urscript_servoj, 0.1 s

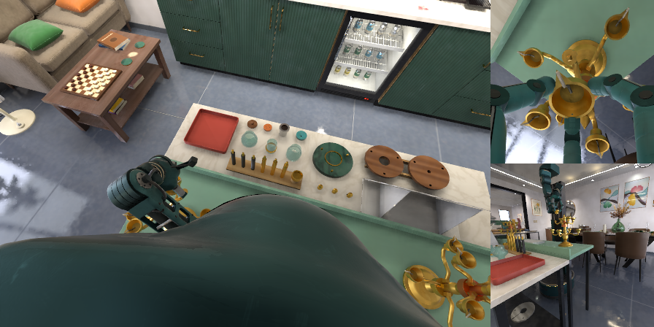R joints -72 9 129 -39 -107 -140, 256 303 1096, 7 6 -100, -98 -19 -8, 40, tips 0 -29 152, 24 14 152, -25 14 152. Torso joints 844. Base. Camera 91 19 1719, 44 13 -89, 28 -96 0
servoj([-1.2558, 0.1649, 2.2492, -0.6761, -1.8599, -2.4486])
rq_move(187)
set_thumb([0.000, -0.029, 0.152])
set_index([0.024, 0.014, 0.152])
set_middle([-0.025, 0.014, 0.152])
set_torso([0.844])
set_base([0.000, 0.000, 0.0000])

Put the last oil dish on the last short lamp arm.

servoj([-1.2090, 0.1769, 2.1315, -0.6295, -1.8243, -2.3999])
rq_move(212)
set_thumb([0.000, -0.019, 0.148])
set_index([0.009, 0.007, 0.146])
set_middle([-0.007, 0.005, 0.145])
set_base([0.000, 0.000, 0.0002])
